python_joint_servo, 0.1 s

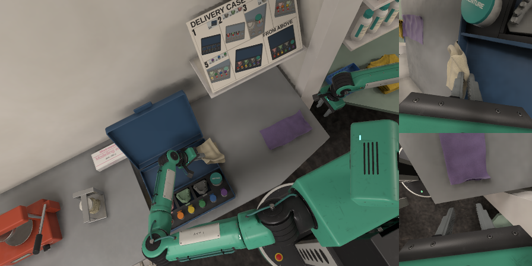R joints 75 64 -95 130 -104 73 -23, 417 -240 106, 0 14 -99, 100 0 0, 45. L joints 50 74 -73 99 118 -57 7, 497 361 61, 1 -64 -77, 0 77 -64, 10. Torso joints 732. Base. Camera 56 383 1365, 39 -5 -92, -43 -89 -14
right.servo_j([1.313, 1.110, -1.659, 2.266, -1.814, 1.270, -0.396])
right.gripper.move(0.045)
left.servo_j([0.866, 1.291, -1.275, 1.731, 2.058, -0.999, 0.115])
left.gripper.move(0.010)
torso.move(0.732)
base.move(0.000, 0.000, 0.000)

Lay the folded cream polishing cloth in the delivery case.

right.servo_j([1.311, 1.109, -1.660, 2.264, -1.817, 1.268, -0.396])
left.servo_j([0.869, 1.296, -1.293, 1.705, 2.064, -1.003, 0.084])
left.gripper.move(0.005)
torso.move(0.734)
